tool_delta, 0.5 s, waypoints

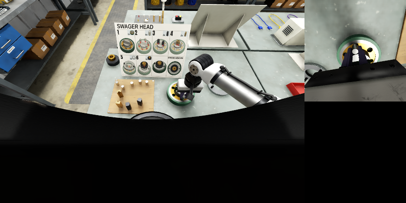R 177 495 286, 0 100 0, -100 0 3, 18. Base. Head 0 63. Camera 556, 0 89 45, 100 0 0

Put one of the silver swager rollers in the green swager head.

R499502504500500500495 B500500500
